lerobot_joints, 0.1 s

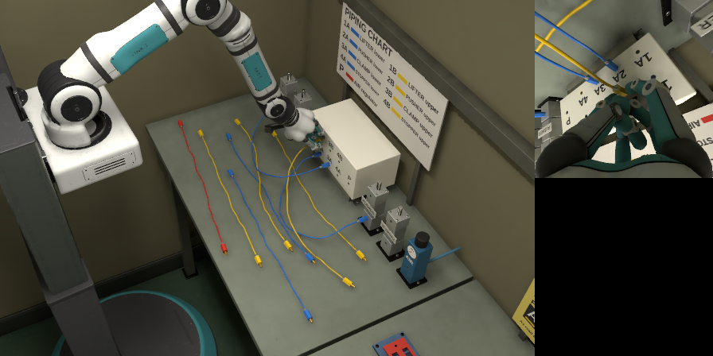R joints 3 59 101 3 -17 -1, 716 -33 133, 61 -4 -79, 79 -6 61, 23, tips 0 32 90, 16 -5 146, -3 -10 124, 8 -14 107, -15 -5 146. Torso joints 940. Base. Camera -77 -1137 1398, 34 60 -73, 87 -49 0
{"j1.pos": 2.6, "j2.pos": 58.6, "j3.pos": 100.7, "j4.pos": 2.6, "j5.pos": -17.2, "j6.pos": -1.4, "grip.pos": 14, "thumb_x.pos": 0.0, "thumb_y.pos": 31.7, "thumb_z.pos": 89.9, "index_x.pos": 16.0, "index_y.pos": -5.4, "index_z.pos": 146.5, "middle_x.pos": -3.0, "middle_y.pos": -10.4, "middle_z.pos": 124.3, "ring_x.pos": 7.7, "ring_y.pos": -13.6, "ring_z.pos": 107.1, "little_x.pos": -15.5, "little_y.pos": -5.0, "little_z.pos": 146.3, "t1.pos": 939.7, "forward.pos": 0.0, "left.pos": 0.0, "turn_left.pos": 0.0}

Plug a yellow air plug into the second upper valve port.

{"j1.pos": 2.4, "j2.pos": 58.5, "j3.pos": 103.8, "j4.pos": 3.1, "j5.pos": -22.9, "j6.pos": -1.8, "grip.pos": 19, "thumb_x.pos": 0.0, "thumb_y.pos": 28.2, "thumb_z.pos": 99.6, "index_x.pos": 15.9, "index_y.pos": -5.2, "index_z.pos": 146.5, "middle_x.pos": -11.7, "middle_y.pos": -16.1, "middle_z.pos": 110.8, "ring_x.pos": 12.4, "ring_y.pos": -16.2, "ring_z.pos": 94.0, "little_x.pos": -15.3, "little_y.pos": -5.0, "little_z.pos": 146.3, "t1.pos": 939.7, "forward.pos": 0.1, "left.pos": 0.0, "turn_left.pos": 0.0}
